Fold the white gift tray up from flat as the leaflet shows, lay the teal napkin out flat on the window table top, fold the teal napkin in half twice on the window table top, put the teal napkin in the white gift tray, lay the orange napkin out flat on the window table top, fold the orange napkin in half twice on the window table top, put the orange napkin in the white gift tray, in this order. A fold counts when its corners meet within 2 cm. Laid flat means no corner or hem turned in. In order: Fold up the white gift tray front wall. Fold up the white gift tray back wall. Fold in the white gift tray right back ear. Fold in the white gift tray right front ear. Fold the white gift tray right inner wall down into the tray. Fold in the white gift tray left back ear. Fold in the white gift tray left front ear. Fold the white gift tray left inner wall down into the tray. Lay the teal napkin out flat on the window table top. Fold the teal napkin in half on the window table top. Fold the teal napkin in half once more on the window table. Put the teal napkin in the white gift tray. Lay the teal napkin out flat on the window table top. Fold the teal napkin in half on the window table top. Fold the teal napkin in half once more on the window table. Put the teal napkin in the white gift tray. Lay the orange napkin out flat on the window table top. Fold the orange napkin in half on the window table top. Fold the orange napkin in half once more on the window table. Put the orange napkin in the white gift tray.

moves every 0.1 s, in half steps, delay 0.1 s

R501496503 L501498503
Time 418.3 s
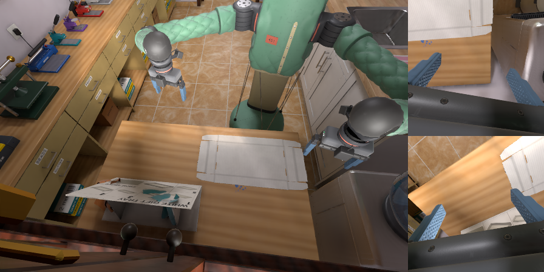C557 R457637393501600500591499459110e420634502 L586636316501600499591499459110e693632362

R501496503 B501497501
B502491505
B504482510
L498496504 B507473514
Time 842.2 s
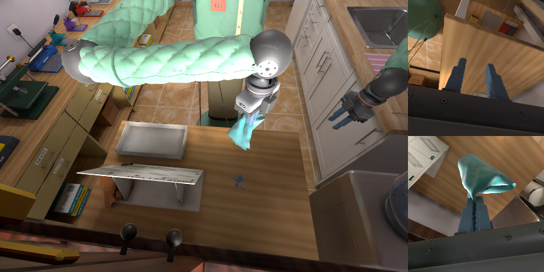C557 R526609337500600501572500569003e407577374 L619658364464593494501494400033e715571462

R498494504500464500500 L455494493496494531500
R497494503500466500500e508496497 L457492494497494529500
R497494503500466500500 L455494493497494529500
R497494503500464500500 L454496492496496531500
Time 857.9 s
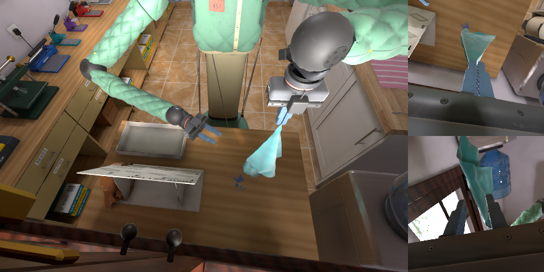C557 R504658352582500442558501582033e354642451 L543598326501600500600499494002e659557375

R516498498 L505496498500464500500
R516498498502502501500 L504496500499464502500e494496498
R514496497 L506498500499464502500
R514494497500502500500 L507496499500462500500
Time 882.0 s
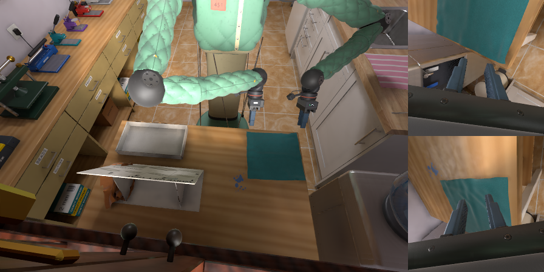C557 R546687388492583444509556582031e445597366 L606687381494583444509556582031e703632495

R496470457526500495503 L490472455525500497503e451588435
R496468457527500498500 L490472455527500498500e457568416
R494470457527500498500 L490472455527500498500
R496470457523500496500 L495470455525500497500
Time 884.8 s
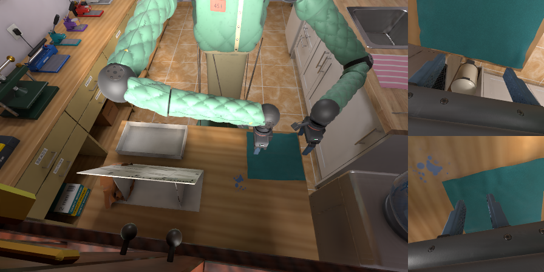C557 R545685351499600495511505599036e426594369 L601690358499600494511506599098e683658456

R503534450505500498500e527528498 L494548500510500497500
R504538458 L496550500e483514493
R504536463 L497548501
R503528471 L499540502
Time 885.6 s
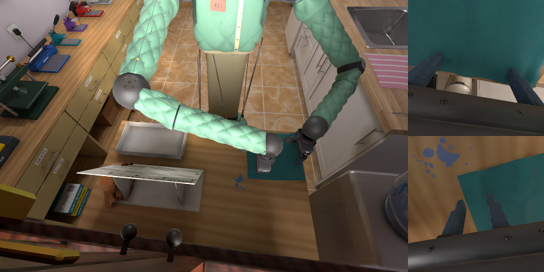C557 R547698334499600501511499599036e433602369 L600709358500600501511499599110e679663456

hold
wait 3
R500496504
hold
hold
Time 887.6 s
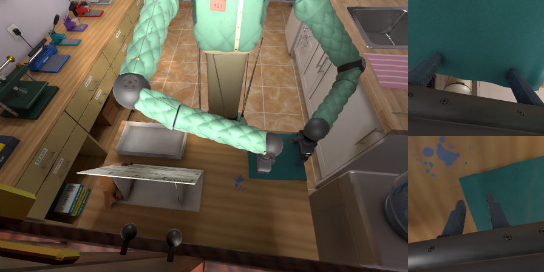C557 R548697334500600500511500599036e433602369 L603711358500600501511499599110e680663458

L519502501
L517500500
L513500501
L509500499
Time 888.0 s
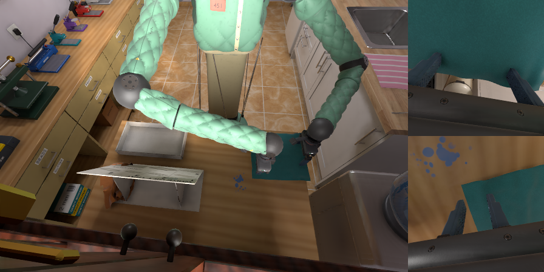C557 R548697335500600500511500599036e433602369 L606711357500600501511499599110e682661459

hold
hold
hold
hold
L500484504
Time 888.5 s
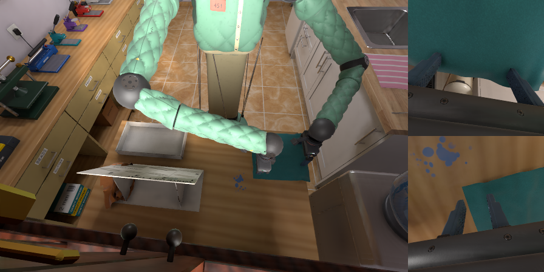C557 R548697334500600500511500599036e433602369 L607711357500600501511499599110e682660459

L500470500500500500490
L493464480500500500483
L486468460500500500465
L485472451
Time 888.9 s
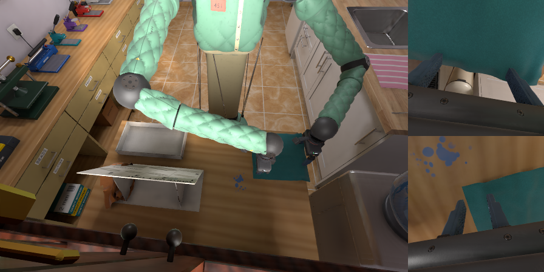C557 R548697335499600500511500599036e433602369 L607706354500600501511499599096e682660457

L486474449498500499474
L489478448
L489482442500500500484e468508440
L486490438
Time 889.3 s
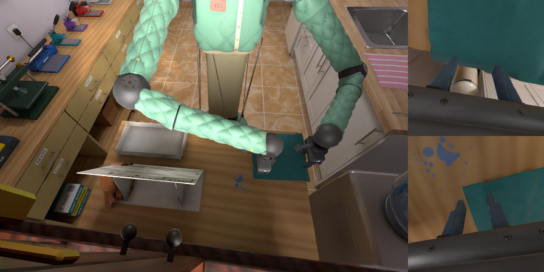C557 R548697334500600500511500599036e433602369 L604702342500600501511499599049e677662447

L486494438500500500494
L488496450
L491496468498500499500
L495496485
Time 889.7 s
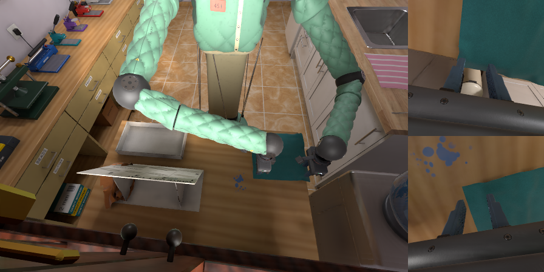C557 R548698334500600500511500599036e433602369 L602702330500600502511498599037e670664437

hold
hold
hold
R499522502 L498514504
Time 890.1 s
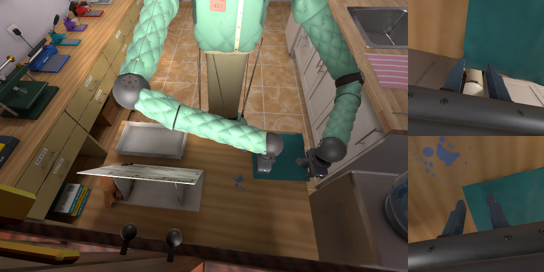C557 R548697335500600500511500599036e433602369 L602701329500600501511499599037e669664435

R501546503 L500530504
R501558503 L500536506
R500550500e524534505 L500530506
R499536502 L500524506
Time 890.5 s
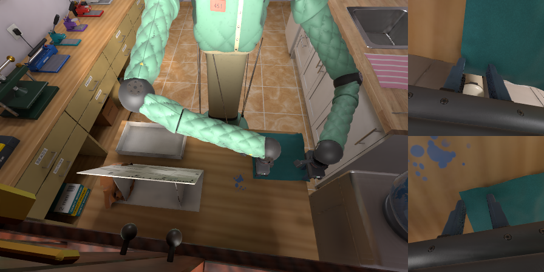C557 R548707334499600501511499599036e435607370 L602708330500600501511499599037e668666437

R499518502 L500516504
R498510504 L500510504
R499504502 L499504502
R499502502 L499502502
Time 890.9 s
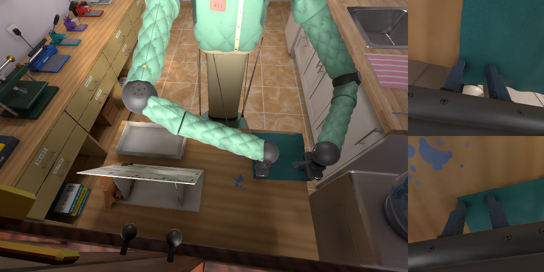C557 R548712334500600500511500599036e436610371 L602711330500600501511499599037e668666438

hold
hold
R499502502500500500493 L499502502500500500492
hold
hold
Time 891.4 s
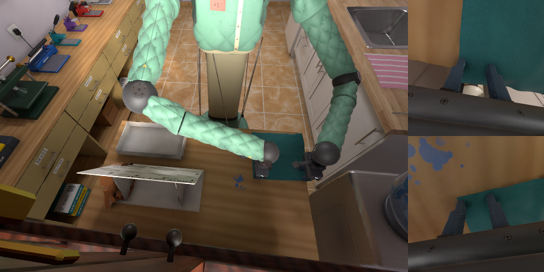C557 R548712334499600501511499599036e437610371 L602711330500600501511499599037e668666438

hold
R498502504
hold
R498502504500500500493 L498502504500500500493
hold
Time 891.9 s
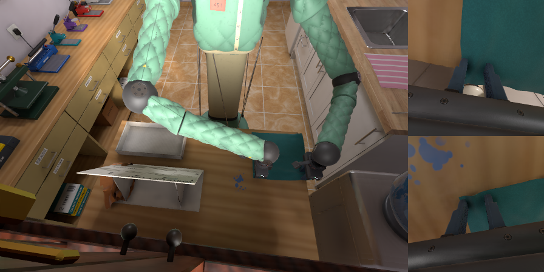C557 R548712334499600501511499599022e437610371 L602711330500600501511499599022e668667438

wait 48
R499502502500500500493 L498502504500500500493
hold
R498502504500500500493
R498502504500500500497
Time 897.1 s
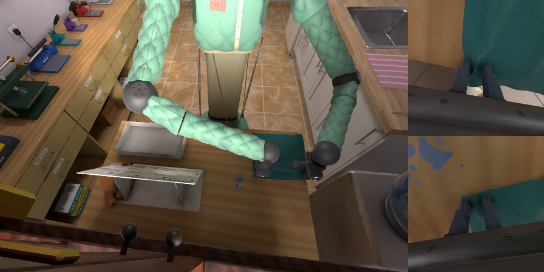C557 R548712334499600501511499599015e437610371 L602711330500600500511500599018e668666438

hold
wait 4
R499502502500500500505
hold
hold
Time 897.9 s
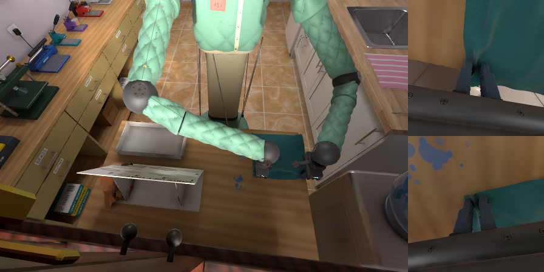C557 R548712334499600501511499599012e437610371 L602711330500600500511500599015e668667438

R497502503500500500497
hold
hold
hold
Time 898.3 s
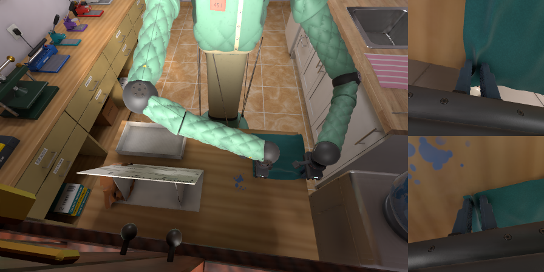C557 R548712334499600501511499599014e437610371 L602711330500600500511500599015e668667438

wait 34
R498502504500500500495 L499502502500500500494
hold
R498502504500502500495
R498502504500502500497
R497502503500500500500 L498502504500500500497
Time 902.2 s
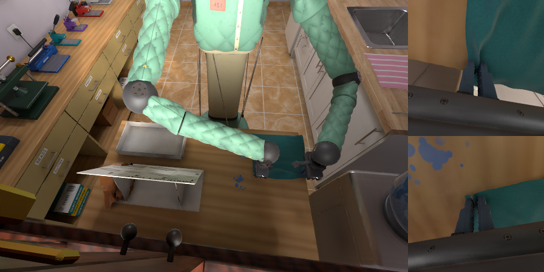C557 R548712334499600501512499599009e437610371 L602711330500600500511500599008e668666438

R497502503500500500506
R498502504500500500500 L498502504501500498506
hold
hold
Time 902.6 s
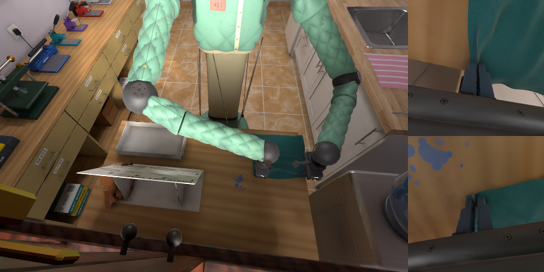C557 R548712334500600501512499599007e437610371 L602711330500600500512500599006e668666438

hold
R499502502500500500495 L499502502500500500495
hold
hold
hold
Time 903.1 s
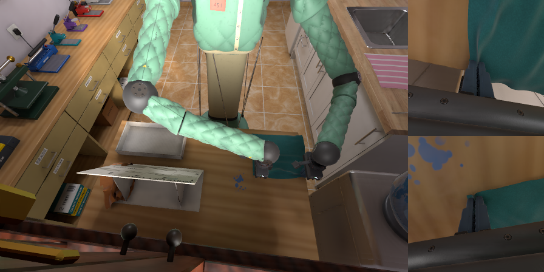C557 R548712334499600501512499599002e437610371 L602711330500600500512500599002e668666438

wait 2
R499494508 L499494508
R498484514 L500484515
R500470522 L502470522
R500458526e498482495 L501460529
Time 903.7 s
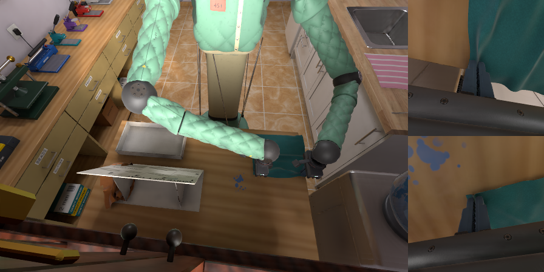C557 R549710336499600501512499599002e436610371 L602710332500600500511499599002e669666439

R501458530498500499500 L502460533497500501500
R501462529496500500500 L502464531496500500500
R502464531493500501500 L502466531493500501500e522484515
R502468533490500503500 L502468531490500503500
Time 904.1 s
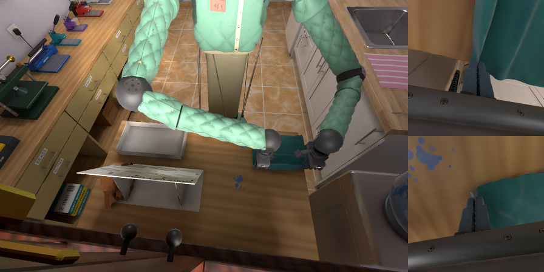C557 R549702342499600498512502599002e434605370 L603702338500600498512502599002e673664443

R501468535488500502500 L504468532488500502500
R502470533488500502500 L502468531488500502500
R502476533487500501500 L501476530487500501500
R502482533485500500500e510486496 L500484532487500501500
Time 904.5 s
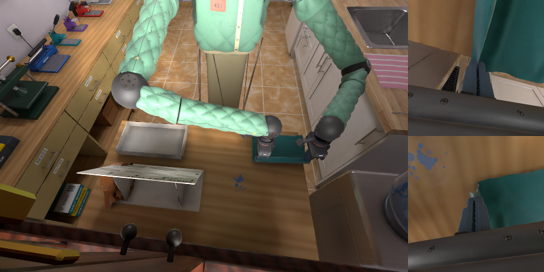C557 R550696348498599490512510599002e432601369 L604696344498599489511511599002e680660449

R501486535484500502500 L502486533484500502500
R501486535484500502500 L502486533484500502500
R501490535484500502500 L502490533484500502500
R502492533484500502500 L502490533482500501500
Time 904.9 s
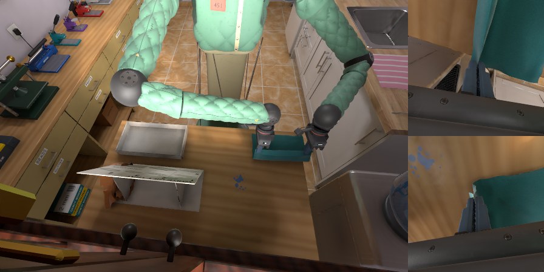C557 R550693355497598478512522597002e433597368 L605694351497598478511522597002e685657459

R502500531484500502500 L502498531482500501500
R503506529484500502500 L501506530484500502500
R501510529483500504500 L501510529484500502500
R502508531484500502500 L500510528484500502500
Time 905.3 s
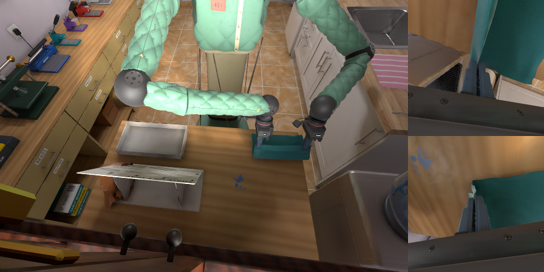C557 R551694362495594467511534594002e436598368 L605694357495594467511534594002e689654470

R501508530484500502500 L500508526485500500500
R500508526484500502500e525506497 L500506526485500500500e508494538
R501504520488500502500 L501504520488500502500
R500502515493500501500 L500502515491500501500
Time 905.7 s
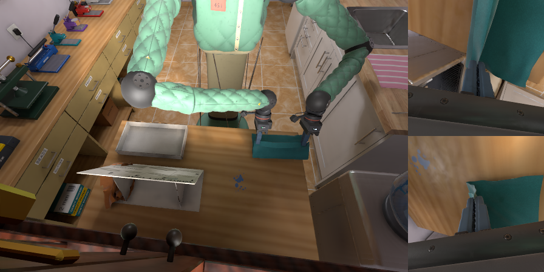C557 R552696367494590456510544589002e441600367 L606696363495590457510544589002e692652480

R499500508496500500500
hold
R497498501
hold
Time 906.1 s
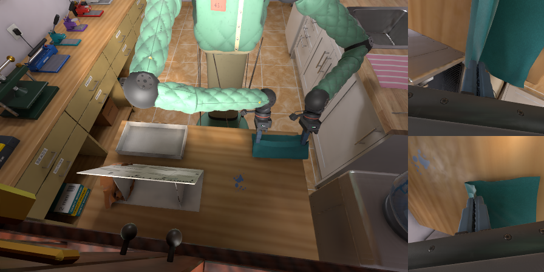C557 R552697368494589454510547588002e442600367 L606697364495589454510546588002e692651484

hold
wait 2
L500498504
hold
hold
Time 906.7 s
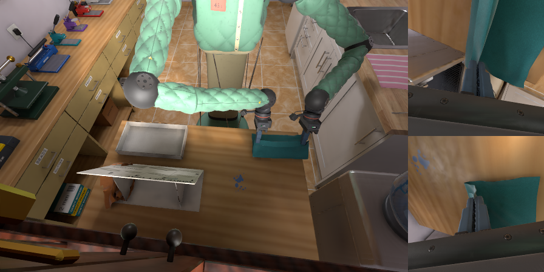C557 R552697368494589454510546588002e442600367 L606697364495589454510546588002e692651484

hold
R498504510496500500500 L498502510496500500500
R498510516491500501500 L498508516491500501500
R501514524488500502500 L498514525488500502500
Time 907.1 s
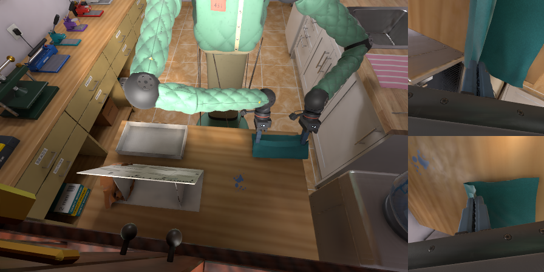C557 R552698369493588452510548587002e443601367 L606698365494588453510548587002e692651485

R501518529487500501500 L501518530486500503500
R502522533484500502500 L499520534484500502500e494502558
R500524532482500501500 L500520532482500501500
R501526530484500502500 L501524530485500500500
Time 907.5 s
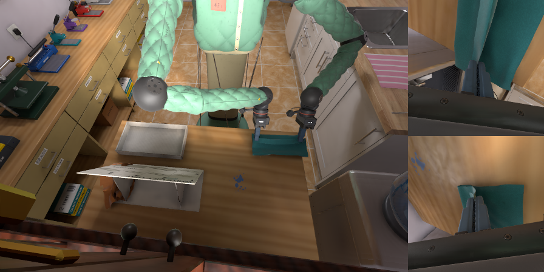C557 R552702375492582444509557582002e448605368 L606702371493582444509557582002e692651497

R501526530488500502500 L501526530488500502500
R501520524493500501500e526518504 L499520523491498501500e489506537
R500514517494500500514 L500514517494498500514
R500508511496500500509 L500506511497500501509
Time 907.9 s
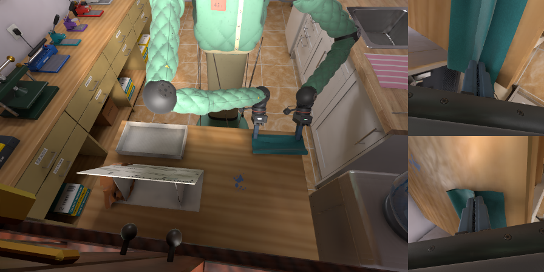C557 R553708380492577437509563577002e454611369 L607707376493578437508563577002e689652509

R498502506500500500500 L498500504
hold
hold
hold
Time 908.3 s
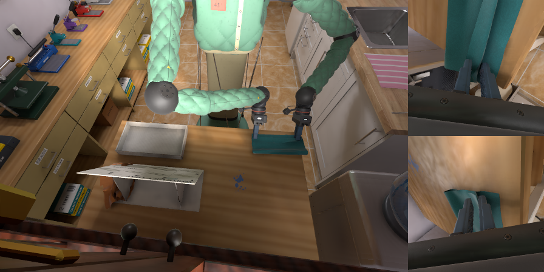C557 R553709381492577437509564577011e455612369 L607708377492577437508564577016e688652510

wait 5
R497498501
hold
R497498501 L497498501
hold
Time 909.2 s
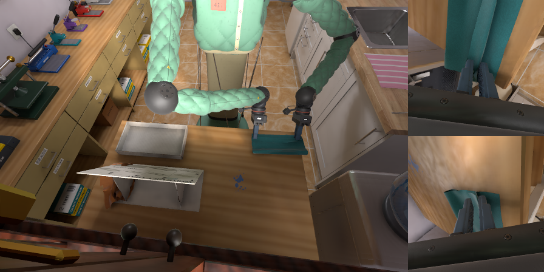C557 R553709381492577437509564577011e455612369 L607708377492577437508564577011e688652510

hold
hold
R498480510500500500505 L500478511498500499505
R499466519502500501509 L501464518501500498509
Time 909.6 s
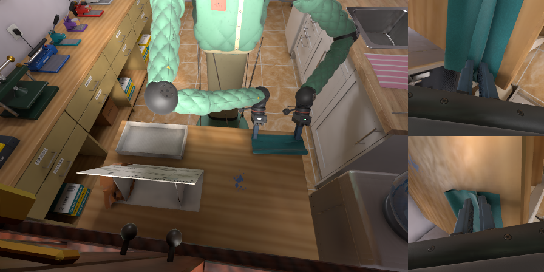C557 R553709381492577437509564577011e455612369 L607708377492577437508564577011e688653510

R501472513512500498500 L500472515512500498500
R503486503523500496506e475490498 L498488504525500497506
R504494495529500497500 L500494496530500495500
R504496495530500495506 L500496494532500496506e523484412
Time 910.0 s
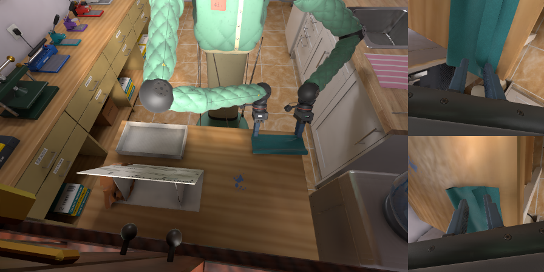C557 R553704383493584446509554583026e451609369 L607703379493584446509554583026e692649506

R503496497530500495500 L500496496531500498500
R504492500532500496507 L498492499532500496507
R504492500532500496500 L497494501532500496500
R504492500530500495506 L498494499532500496506
